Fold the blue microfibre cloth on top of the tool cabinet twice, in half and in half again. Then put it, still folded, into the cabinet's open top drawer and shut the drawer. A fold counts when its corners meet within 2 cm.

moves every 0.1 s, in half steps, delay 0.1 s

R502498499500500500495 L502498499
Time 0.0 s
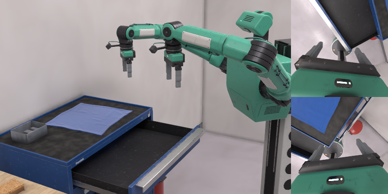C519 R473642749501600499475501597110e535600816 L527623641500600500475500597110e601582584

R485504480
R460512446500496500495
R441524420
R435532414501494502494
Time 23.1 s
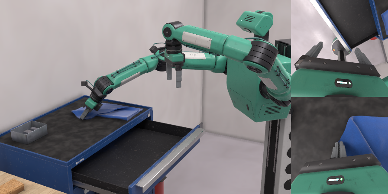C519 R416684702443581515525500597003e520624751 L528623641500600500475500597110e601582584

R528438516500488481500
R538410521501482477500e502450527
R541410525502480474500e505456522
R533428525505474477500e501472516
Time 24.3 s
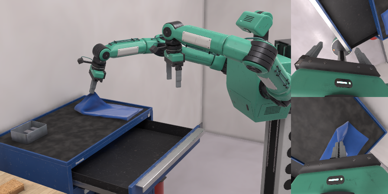C519 R428657720471596504466486593003e521609770 L528623641500600500475500597110e601582584

R500500540507464489500
R501502537505462490500e496510501
R502504539505462490500
R501504542506462492500
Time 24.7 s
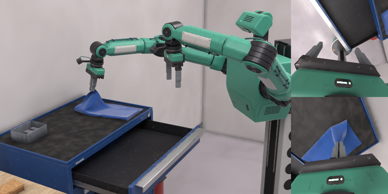C519 R427657729478598500441486580003e521610774 L527623641500600500475500597110e601582584

R499510542505462490500
R497514543503462491500
R496516539501466491500
R498508526501478496500
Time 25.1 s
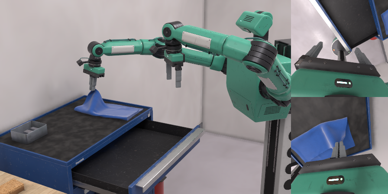C519 R426660737485599498421489560003e520613776 L527623641500600500475500597110e601582584

R501502510
R505498503
hold
hold
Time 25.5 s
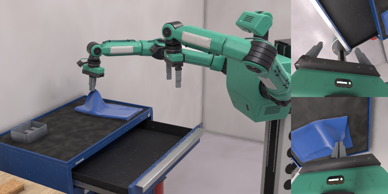C519 R426661739486599497417490555003e520615776 L527623641500600500475500597110e601582584

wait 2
R496518527503492501500
R488538554503484503500
R483554566503480503500
R485556559503482503500e493530517
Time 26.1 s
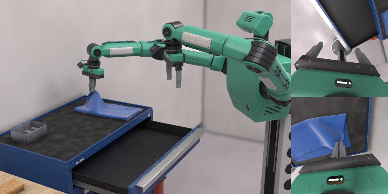C519 R424665744486599498414488550003e519617779 L528623641500600500475500597110e601582584

R489554545503488501500e495530506
R493546536e496528501
R496546527501500502500
R495544523501500504510
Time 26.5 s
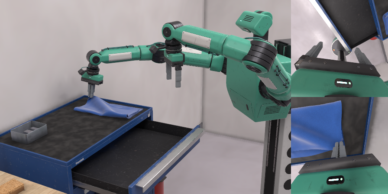C519 R421676755485599498410487542003e519622784 L527623641500600500475500597110e601582584

R499528515
R502508506500500500518
R506492498
R508488498500500500506
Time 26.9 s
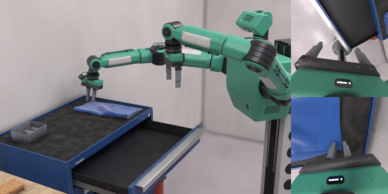C519 R420683758484599499410486542027e518625786 L527623641500600500475500597110e601582584

R506484500
R507476502
R513450500
R519428500502496499500
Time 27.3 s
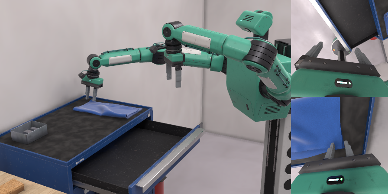C519 R420680758484599498410486542033e519624786 L527623641500600500475500597110e601582584

R527438500504484499500
R535468497505470496503
R541486491505464494500e509484520
R548490485506462494500
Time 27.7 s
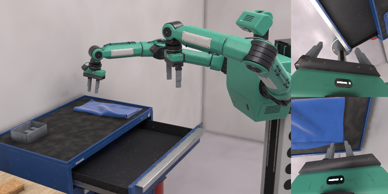C519 R425669757485599499406486532036e520618791 L528623641500600500475500597110e601582584

R557488476506462494500
R566490471504462492500
R573490464504462492500
R579492458504462492500
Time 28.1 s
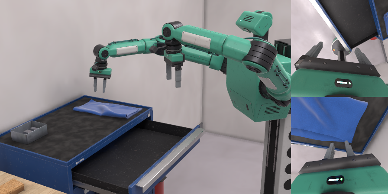C519 R436667753490599499401490504036e523614798 L527623641500600500475500597110e601582584

R587494449505462494500e510484520
R594494445503462495500e510484518
R597496442502464493500e507488510
R598496439502466493503e503492503
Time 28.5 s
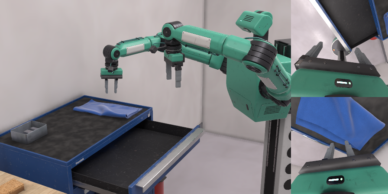C519 R453666743493600500403494477036e526611805 L527623641500600500475500597110e601582584

R598498438502468493500e501492497
R598498438500470494500e500492494
R600498437500472494500e498494488
R593498441500474494500e497494484
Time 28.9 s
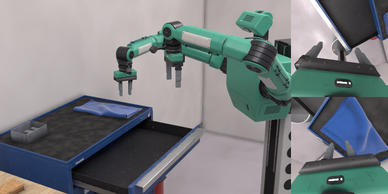C519 R472666730497600500411498455039e527608806 L527623641500600500475500597110e601582584

R560498464501484496500
R523498486499494498500
R504498499
hold
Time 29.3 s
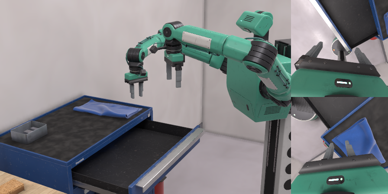C519 R485666722500600500417500444039e527607804 L528623641500600500475500597110e601582584

hold
hold
R502498499
R501498497
hold
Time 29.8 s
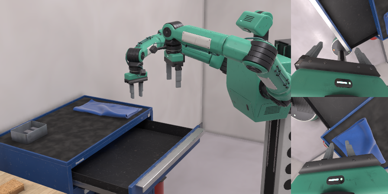C519 R485666722500600500417500444039e527607804 L527623641500600500475500597110e601582584

hold
R502498499
hold
R503512503
R506542511
R507566515500498500500
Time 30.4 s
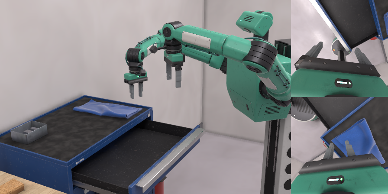C519 R485666721500600500417500444039e527607804 L527623641500600500475500597110e601582584

R506572513e494530508
R506564505
R504548501
R503532501
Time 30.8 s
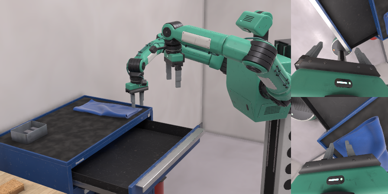C519 R486680723500600500418500443039e526613806 L527623641500600500475500597110e601582584

hold
R500502500500500500490
R497500497
R496500495500500500490
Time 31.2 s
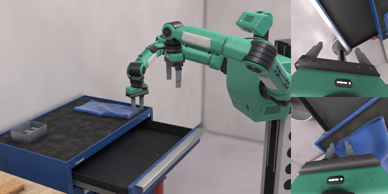C519 R485684723500600500418500443029e525615806 L528623641500600500475500597110e601582584

R494500495
R494500495500500500491
R494500494
R494500494500500500495
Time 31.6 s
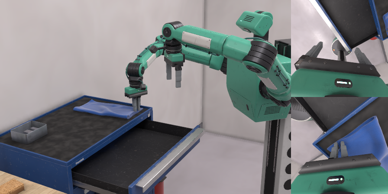C519 R484684722500600500418500443009e525616805 L527623641500600500475500597110e601582584

R494500494
hold
R499500498
R500492500
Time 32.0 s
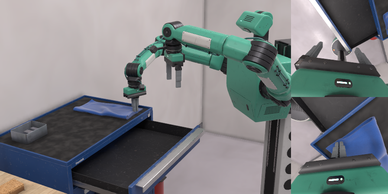C519 R483684721500600500418500443003e524616803 L527623641500600500475500597110e601582584

R503476503500500500490
R507466510
R516470518e509484516
R523480526e512488524
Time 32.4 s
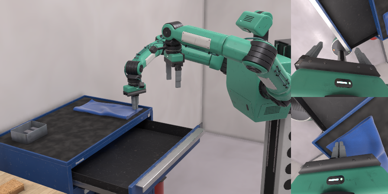C519 R483681722500600500418500443003e525614804 L527623641500600500475500597110e601582584

R529490531e513492529
R524496528
R513498515
R506498505
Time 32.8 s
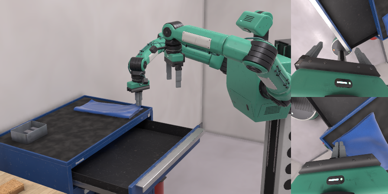C519 R487678728500600500418500443003e528612811 L528623641500600500475500597110e601582584

hold
hold
R500506500
R497514499
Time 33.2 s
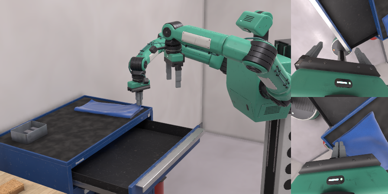C519 R488679728500600500418500443003e528612811 L527623641500600500475500597110e601582584

R494516495
R494510494500500500511
hold
hold
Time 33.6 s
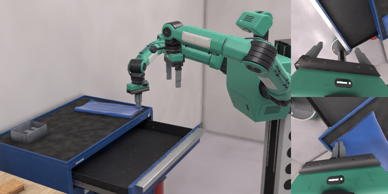C519 R487681727500600500418500443009e527614810 L527623641500600500475500597110e601582584

hold
R503498501500500500513
R503496501
R502492499500500500506
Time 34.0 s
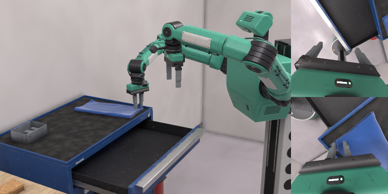C519 R487682727500600500418500443027e527614810 L527623641500600500475500597110e601582584

R502484499
R503474501500500500503
R503448501
R500428500498504501500
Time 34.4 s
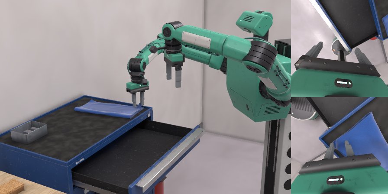C519 R487679727501600500418500443036e527613810 L527623641500600500475500597110e601582584

R497438499492514502500e511476509
R492466502486526502505
R485482505482534504500
R473488508482536502500
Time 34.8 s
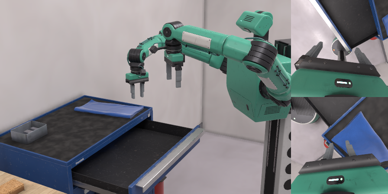C519 R486668727499600495413497452041e530609812 L528623641500600500475500597110e601582584

R461486510481534500500
R451486511481534500505
R440488517481534500500e501510508
R433490521480534498500
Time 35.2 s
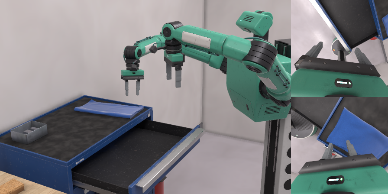C519 R478665729496598482403491476046e531611817 L527623641500600500475500597110e601582584

R422488527480532496500
R413492530480532496505
R403492533482532495500e486522481
R400494534482532495500e483518472
